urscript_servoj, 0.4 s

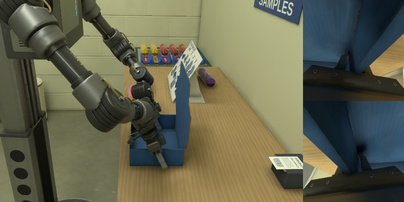R joints 44 20 -90 81 -40 -60 117, 489 -139 21, 43 -8 -90, -7 99 -13, 34. L joints 33 23 -75 86 -35 -70 108, 468 161 21, 42 14 -90, -6 99 12, 34. Torso joints 940. Base. Camera 456 -1122 757, -2 90 -43, 100 3 3
servoj([0.7644, 0.3517, -1.5648, 1.4174, -0.6971, -1.0509, 2.0449]) # right
rq_move(177) # right
servoj([0.5712, 0.4060, -1.3125, 1.4988, -0.6130, -1.2147, 1.8800]) # left
rq_move(177) # left
set_torso([0.940])
set_base([0.000, 0.000, 0.0000])

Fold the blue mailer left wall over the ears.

servoj([0.7778, 0.4281, -1.5513, 1.5690, -0.6751, -1.0524, 2.0774]) # right
servoj([0.5697, 0.4662, -1.2910, 1.6404, -0.6231, -1.2178, 1.9316]) # left
set_base([0.000, 0.000, 0.0001])
